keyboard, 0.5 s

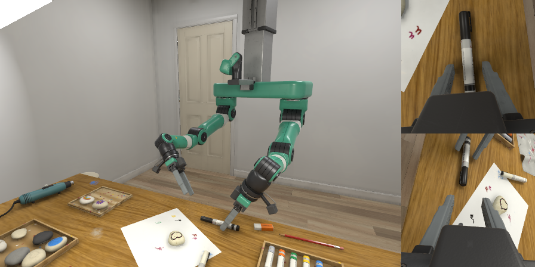R -53 386 738, 45 63 -63, -38 -50 -78, 42. L 81 451 639, -46 87 20, 44 3 90, 42. Base. Camera 468, 0 22 98, 100 1 0

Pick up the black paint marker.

L> f3
